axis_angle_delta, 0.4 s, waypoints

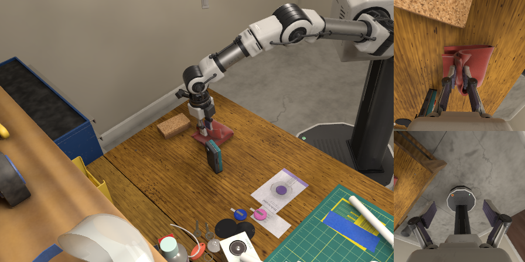R 648 14 287, 0 0 -100, 0 -100 0, 96. L 658 463 41, -6 -6 -100, -66 -74 8, 15. Camera 557 1392 915, 10 -72 -68, -99 -4 -11

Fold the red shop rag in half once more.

right position: 0.0 0.0 0.0; rotation: 0.61 -0.79 0.04 0.1
left position: -1.5 1.3 3.0; rotation: -0.25 0.46 0.85 0.1; gripper: 5.4
